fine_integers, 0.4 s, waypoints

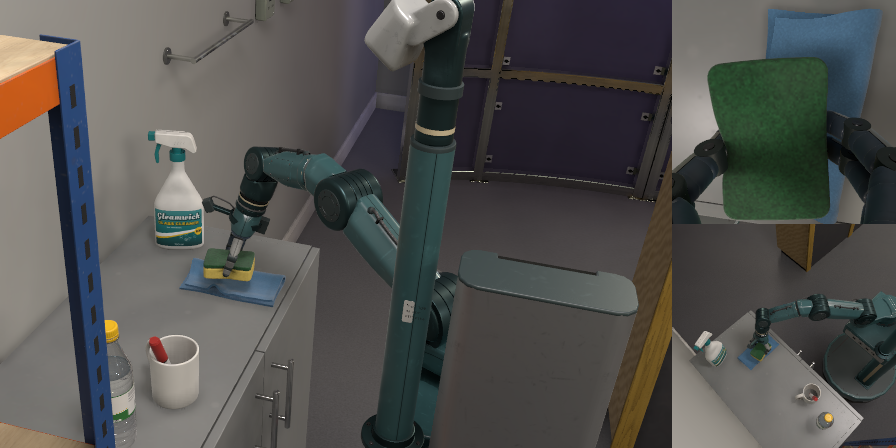R 365 557 873, -6 29 -96, 98 20 0, 51, tips 0 -37 122, 10 29 124, -10 28 124. Camera -889 95 1695, 86 17 -48, 24 -97 7
36515,55684,87255,-18356,-22430,-2721,5131,0,-3720,12230,967,2853,12364,-967,2849,12355

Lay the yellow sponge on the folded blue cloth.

38626,55888,86946,-20142,-21013,-3097,3616,0,-3375,12221,967,2572,12329,-967,2574,12320
